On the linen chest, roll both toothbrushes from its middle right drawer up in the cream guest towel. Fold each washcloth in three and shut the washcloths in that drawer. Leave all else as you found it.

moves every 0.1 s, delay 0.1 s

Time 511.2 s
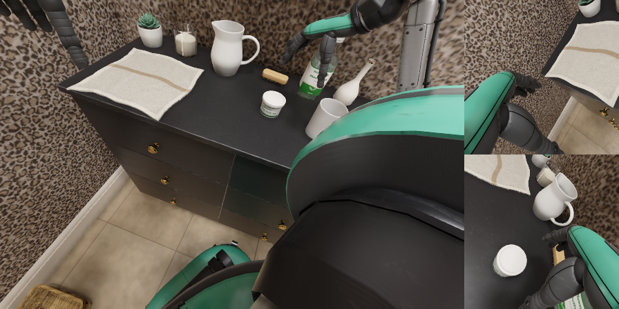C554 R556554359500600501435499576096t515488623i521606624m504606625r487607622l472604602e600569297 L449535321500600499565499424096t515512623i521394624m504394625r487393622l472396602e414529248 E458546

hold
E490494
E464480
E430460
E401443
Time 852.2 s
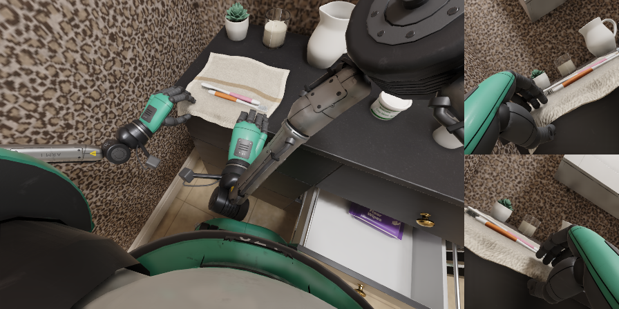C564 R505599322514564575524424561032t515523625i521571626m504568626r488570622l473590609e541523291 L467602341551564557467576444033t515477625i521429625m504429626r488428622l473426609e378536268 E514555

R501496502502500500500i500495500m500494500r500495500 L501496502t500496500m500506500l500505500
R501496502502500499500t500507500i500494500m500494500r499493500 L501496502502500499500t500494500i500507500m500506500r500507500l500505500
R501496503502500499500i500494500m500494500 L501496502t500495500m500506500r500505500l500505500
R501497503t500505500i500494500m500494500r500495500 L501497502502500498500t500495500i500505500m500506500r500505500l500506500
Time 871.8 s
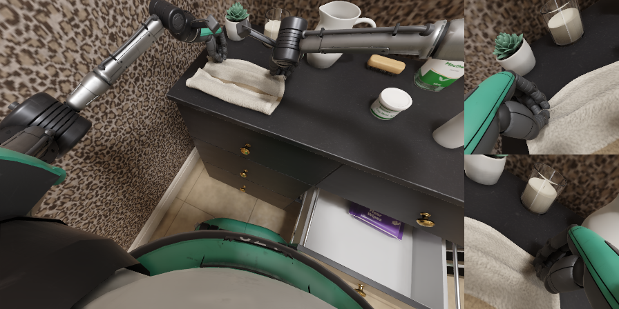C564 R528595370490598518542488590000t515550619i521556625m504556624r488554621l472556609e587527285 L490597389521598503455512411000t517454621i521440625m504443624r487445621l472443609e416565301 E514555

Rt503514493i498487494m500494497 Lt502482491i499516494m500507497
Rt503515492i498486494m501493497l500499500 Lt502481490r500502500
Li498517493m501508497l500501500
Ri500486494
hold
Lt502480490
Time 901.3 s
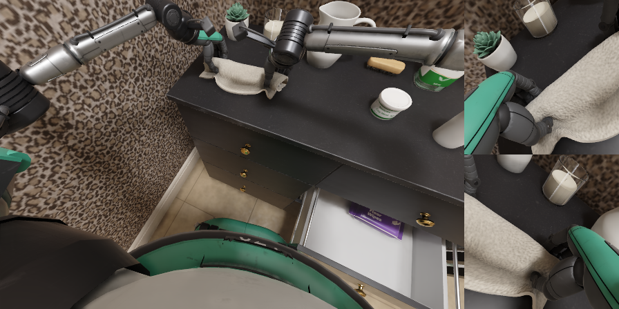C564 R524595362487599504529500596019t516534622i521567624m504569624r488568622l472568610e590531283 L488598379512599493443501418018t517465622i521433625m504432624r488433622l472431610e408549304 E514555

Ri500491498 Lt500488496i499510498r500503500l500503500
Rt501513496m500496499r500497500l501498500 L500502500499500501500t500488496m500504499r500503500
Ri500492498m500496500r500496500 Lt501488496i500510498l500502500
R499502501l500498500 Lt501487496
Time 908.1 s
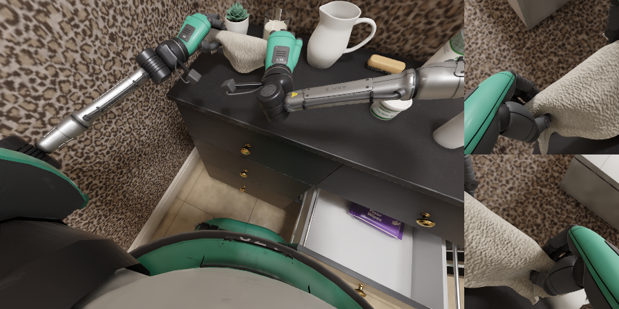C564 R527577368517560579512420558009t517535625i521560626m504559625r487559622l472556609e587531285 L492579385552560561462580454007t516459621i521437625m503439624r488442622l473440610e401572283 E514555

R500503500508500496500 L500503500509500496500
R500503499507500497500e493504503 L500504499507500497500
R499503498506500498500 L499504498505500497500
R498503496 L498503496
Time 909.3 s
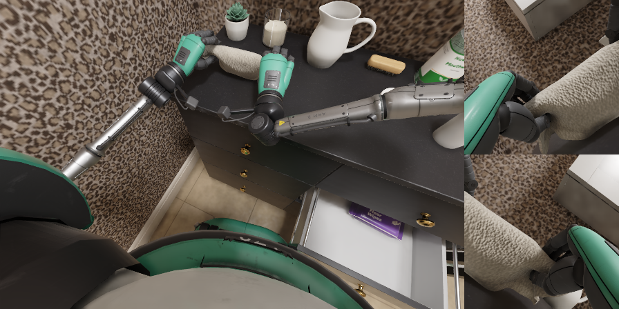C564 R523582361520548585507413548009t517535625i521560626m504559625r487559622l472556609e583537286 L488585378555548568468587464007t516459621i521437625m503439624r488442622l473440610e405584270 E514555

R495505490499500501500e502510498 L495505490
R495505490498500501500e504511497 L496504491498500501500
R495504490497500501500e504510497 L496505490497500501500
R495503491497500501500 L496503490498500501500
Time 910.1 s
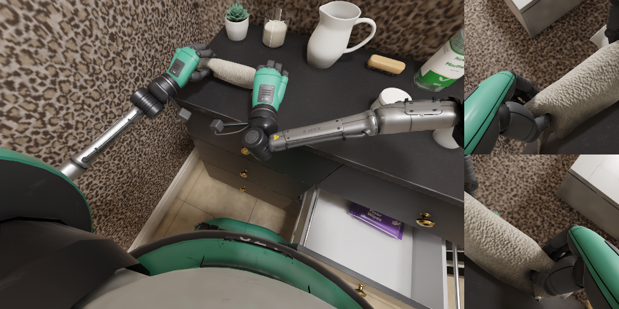C564 R519586353519554582509416553009t517535625i521560626m504559625r487559622l472556609e583542285 L484589370554554565464584459007t516459621i520437625m503439624r488442622l473440610e400582263 E514555

R496504491497500501500l500499500 L496504491497500501500
R496504491496500502500t499514495m500497499 L496504491495500502500
R496503492494500503500t500516494m500496498 L496503492494500503500
R496504492492500504500t499515495m500497498 L496504492493500504500
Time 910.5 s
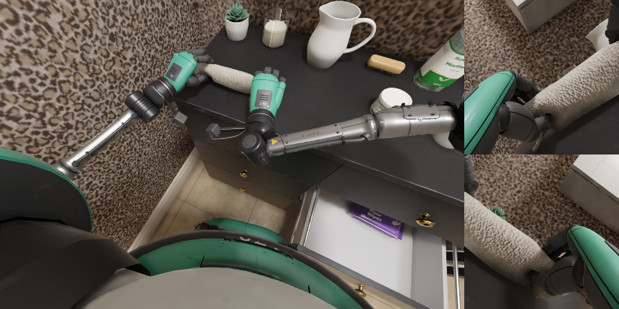C564 R518588349517559579512419558009t517535625i521560626m504559625r487559622l472556610e584544285 L482591366552559562463581455007t516459622i520437625m503439624r488442622l473440610e397579260 E514555

R496504493492501504500e502499500 L497503493493500504500
R497503493493500504500m500497499 L497503493493500504500
R497502494494500503500 L497503494493500504500
R498502496495500502500 L498502495495501503500
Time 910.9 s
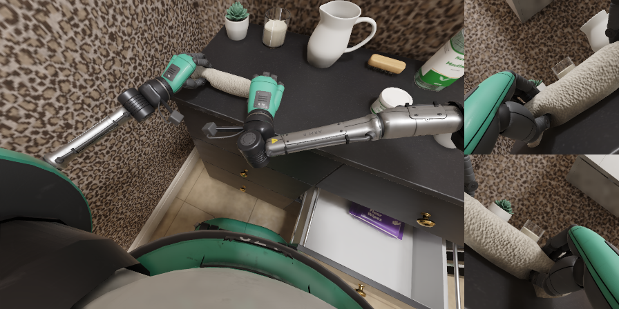C564 R516590346513568572516426566009t517535625i521560626m504558625r487559622l472556610e585544284 L481593363548568556459574447007t516460622i521437625m504439624r488442622l473440610e392573261 E514555

R499502497496500502500 L499501497496501502500r500501500
hold
Lm501505499
hold
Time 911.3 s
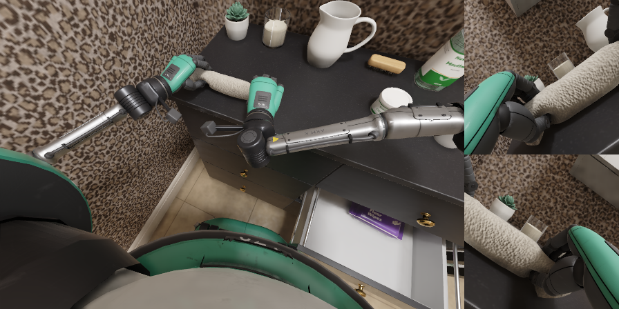C564 R516591345512571569518430569009t517535625i521559626m504558625r487559622l472556610e586544284 L480593362547571552457570443007t516460622i521437625m504439624r488442622l473440610e389569263 E514555

hold
R499499500498500501500 L500499500499500501500i500515495
R500499500496500501500 L501499500497500502500
R500500501494500502500 L502499501495500502500m500505498e494485512
R501500501493500504500 L502500501493500503500
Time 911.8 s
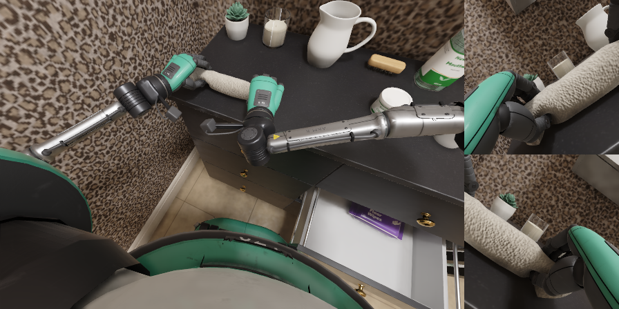C564 R516591345511574567518433571009t517535625i521559626m504558625r487559622l472556610e586544284 L480593362546573550456568441007t517460622i521437625m504440624r488442622l473440610e388568264 E514555

R501500502491500505500t500517494i500491497 L501500501491500504500
R501500502490500505500 L501500501490500505500
R500500502490500505500t500515495i500492498e505495498 L501499501490500505500
R501500502490500505500 L501499502489500505500
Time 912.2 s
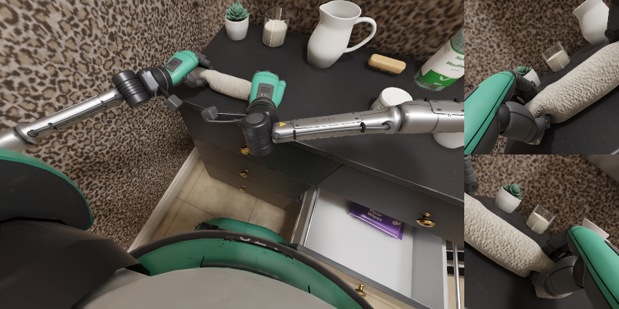C564 R516591345506582557522444579009t517535625i521559626m504558625r487559622l472556610e589543282 L481594362541582540452557433007t517460622i521437625m504440624r488442622l473440610e386559271 E514555

R501499502489501505500r500498499 L500500502489500505500
R501500502489501505500i499492497 L500500502489500506500
R501500502489500505500 L501500502490500506500
R502500503489500506500 L501499503490501505500
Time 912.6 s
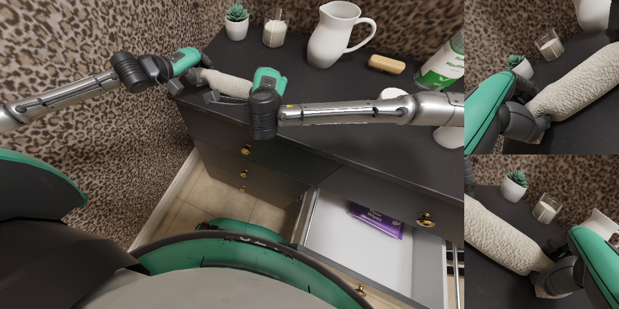C564 R516592346500590544526458587009t517535625i521559626m504558625r487559622l472556610e591542282 L481594363534590527448542425007t517460622i521438625m504440624r488442622l473440610e386552278 E514555

R502499503490500506500 L501500503489501505500
R502500503490500505500e504495498 L501500503489500505500
R502500503489500505500 L502500503490500505500
R502499504489500505500 L502499504490500505500
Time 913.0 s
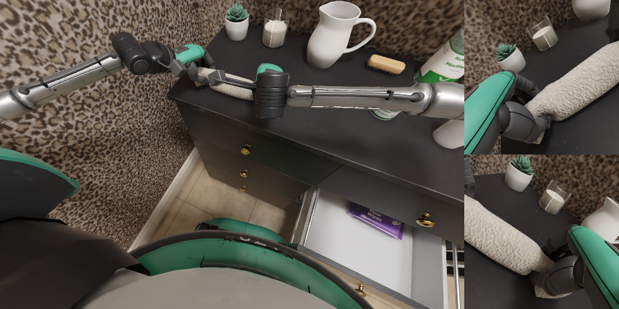C564 R516592346493595530528473592009t517535625i521559625m504558625r487559622l472556610e593541280 L481595364528595513446526420006t517460622i521438624m504440624r488442622l473440610e389552283 E514555

R503501504490501505500 L502500503489500505500
R502500504490501506500 L502500503489500505500
R502500504490500506500 L502500504490500505500
R502500504489500505500 L502500504490500506500
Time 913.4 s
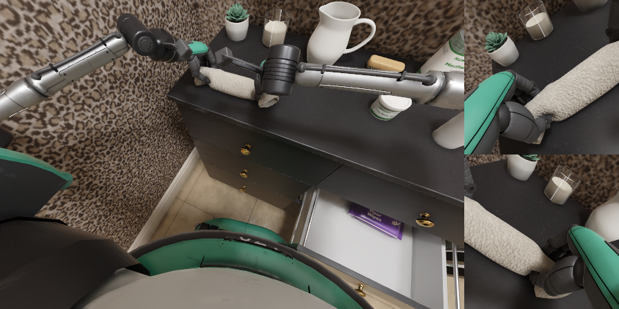C564 R517592347486598515530490595009t517535625i521559625m504558625r487559622l472556610e594541280 L482595364521598498444510418006t517460622i521438624m504440624r488442622l473440610e394554288 E514555

R502500504489500505500 L502500504490500506500
R502499504490500505500 L501499504489500505500
R503500504490500505500 L502499503489500505500i499514496
R502500504490501505500 L502500503490500505500
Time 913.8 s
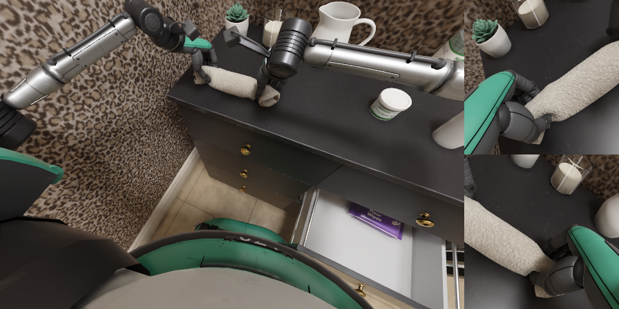C564 R517592348479598500530506595008t517535625i521559625m504557625r487558621l472556610e594540280 L482595366514598483444493417006t517460622i521438624m504440624r488442622l473440610e400555295 E514555

R502500504491501505500t500516494i500491497e498497502 L502500504491500505500
R502499503492500504500t500515495i500492498 L501499504492501504500
R501499502494500503500 L501499502494501503500
R501500501495500502500 L501500501496500502500t501480491
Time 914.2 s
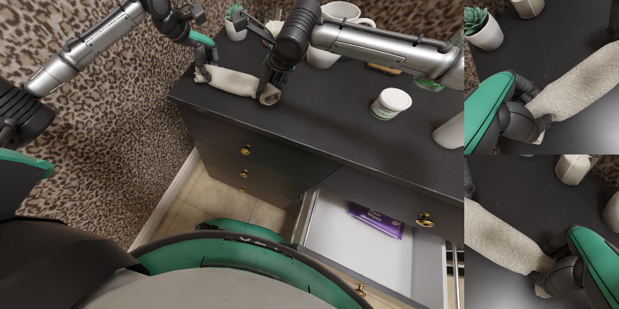C564 R518592349473595488529521593007t517536624i521559625m504557625r487558621l472556610e593540280 L482595366507595471445479419006t517460622i521438625m504441623r488442622l473440610e406555300 E514555

L500500500498500501500
hold
hold
hold
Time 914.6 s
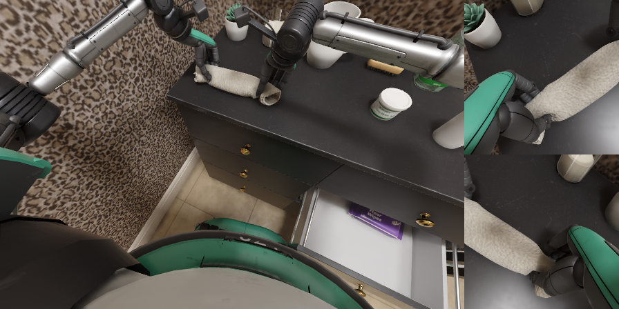C564 R518592349472595485529524593007t517536624i521559626m504557625r487558621l472556610e593540281 L483595366506595468445477420006t517460622i521438625m504441623r488442622l473440610e408555302 E514555

R500501500503500499500t499513496i500493498 L500500500502500499500t501481492
R500501499505500498500t499508498i500496499m500501500r500501500l500502500 L499501499505500498500t501483493i499513496m500503499
R500501499506500497500t498497499i500503499m500506500r500506500l499509500 L499501499507500497500t500489496i500509498m500501500r500498500l500499500
R499501499506500497500t498498500i500502500m500503501r500503500l501506499 L499501498506500497500t499501500i500503499m500498501r500495500l500495500
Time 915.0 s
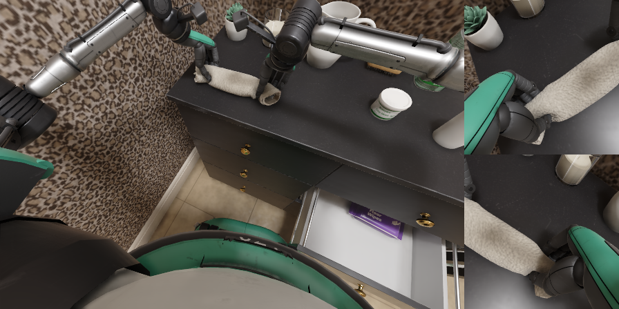C564 R518592349474596489530519594009t517535625i521559626m504558625r487559622l472557610e593540280 L482595366508596473445481419007t517461622i521438625m504441624r488442622l473440610e407555300 E514555

R499502499505500498500t498492500i500507500m500508501r501507500l501507499 L500501499504500497500t498512502i500496500m500493501r500491500l501493500
R500502500503500499500t498496500i500505500m500503501r500502500l501504500 L500501500503500498500t498510502i500498500m500496501r500494500l500494499
R501501500502500499500t499491500i500510500m500507500r500507500l500509500 L500501500502500499500t498514501i500492501m500491501r500492500l500493500
R500501500502500499500t500498500i500505500m500501500r500501500l500503500 L500501500502500499500t499508501i500496501m500497501r500497500l499496500
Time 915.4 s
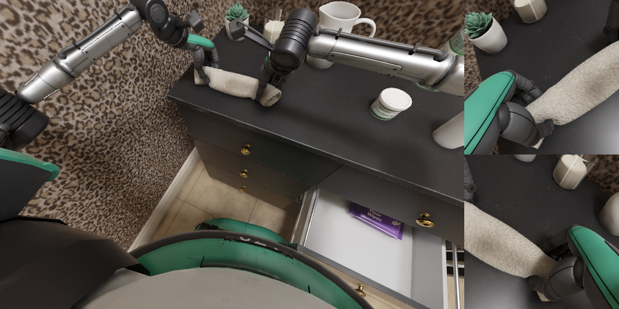C564 R518593350476597495530512595022t515528625i521565625m504565626r487565622l473566609e594540280 L482596366511597478445488418022t515471624i521435625m504435625r488434622l473433609e404556298 E514555

R500500499502500499500t500494500i500507500m500506500r500506500l500506500 L501500500502500499500t500510500i500492500m500493500r500493500l500492500
R500500499502500499500t500499500i500501500m500502500r500502500l500502500 L500500499502500499500t500501500i500499500m500499500r500498500l500497500
R500500500502500499500t500494500i500505500m500507500r500507500l500508500 L500500499502500499500t500504500i500495500m500494500r500493500l500493500
Rt500499500i499500500m500502500r500502500l500503500 L500500500502500499500t501500500i500499500m500497500r500497500l500497500
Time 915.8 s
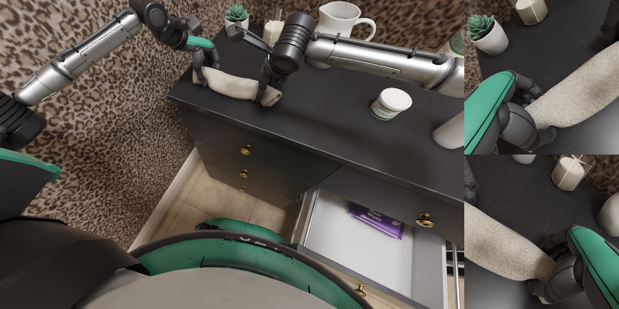C564 R518593350478597498530509595033t515523625i521572625m504570626r487570622l472572609e594540280 L483596366513597481444491417036t515480624i521428626m504429625r488428622l473426609e403556297 E514555

R499499499502500499500t500494500i500505500m500507500r500507500l500507500 L500499500502500499500t500506500i500493500m500492500r500493500l500492500
R500499499502500499500t500499500i500501500m500501500r500501500l500501500 Lt500501500i500499500m500499500r500499500l500499500
R500499499502500499500t500493500i500506500m500506500r500506500l500506500 L500499499502500499500t500506500i500494500m500495500r500494500l500495500
R500499500502500499500t500498500i500501500m500501500r500501500l500501500 L500499499t500501500i500499500m500499500r500499500l500499500
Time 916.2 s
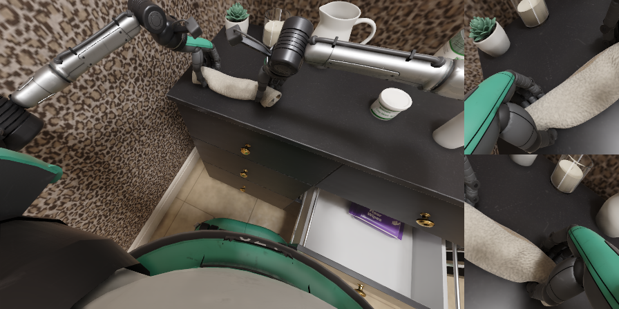C564 R518593349479598500531506595041t515519625i521575625m504575626r487576622l472578609e594540280 L483596367514598483444494417045t515483625i521424626m504423625r488423622l473421610e402556296 E514555

R500498500502500499500t501493500i500506500m500506500r500506500l500505500 L500499499502500499500t500507500i500493500m500493500r500493500l500493500
Rt501499500i500501500m500501500r500501500l500501500 L500498499502500499500t500501500i500499500m500498500r500499500l500499500
R500496499501500499500t500494500i500506500m500506500r500506500l500506500 L500496500t500506500i500494500m500494500r500494500l500494499
R500493499t500499500i500501500m500502500r500502500l500502500 L500493500t500502500i500498500m500498500r500498500l500499499
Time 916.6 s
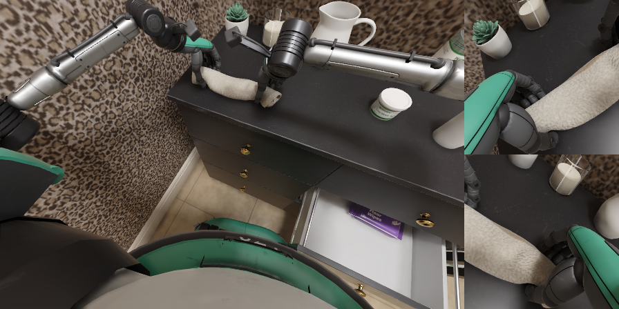C564 R518593350480598503531504595051t515514625i521580625m504580626r487580622l472582609e594540280 L483596366515598486444497417054t515488625i521419626m504418625r488418622l473416610e400556295 E514555

R499489500501500500500t500493500i500506500m500507500r500507500l500506500 L500489500501500500500t500507500i500493500m500493500r500493500l500496500
R500486500501500500500t500498500i500502500m500502500r500502500l500501500 L499486499t500502500i500498500m500498500r500498500
R500485500t500493500i500507500m500507500r500507500l500505499e501491501 L499484499501500499500t500507500i500493500m500493500r500493500l500494499
R500484500501500499500t500497500i500503500m500502500r500502500l500502500 L500484499501500499500t500503500i500497500m500497500r500497500l500497499
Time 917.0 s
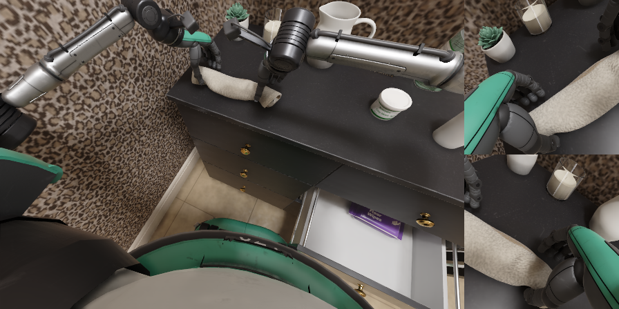C564 R518588349481598504531502595061t515509625i521585625m504585626r487585622l472587610e594539280 L482591366515598487444498417065t515493625i521413626m504413626r487413622l472411609e400555295 E514555

R499484500t500492500i500507500m500507500r500507500l500505499 L500484500t500508500i500492500m500492500r500492500l500493497
R499485499501500500500t500497500i500503500m500503500r500503500 L500485500501500500500t500504500i500497500m500497500r500497500l500496499e498492502
R500488500501500500500t500493500i500507500m500507500r500507500l500506497 L500488500t500505500i500495500m500495500r500495500l500495498
R500491500 L500491499501500499500
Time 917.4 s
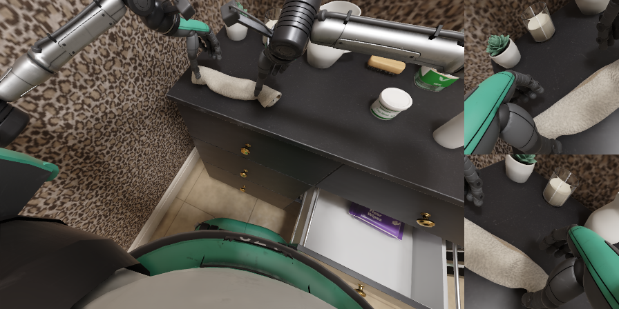C564 R517582349481598506531500595073t515503625i521591626m504591626r487592622l472592608e595535280 L483585366516598489444500417079t515500625i521407626m504406626r487406622l472406607e399552295 E514555

R500495500
Rl500500501
hold
hold
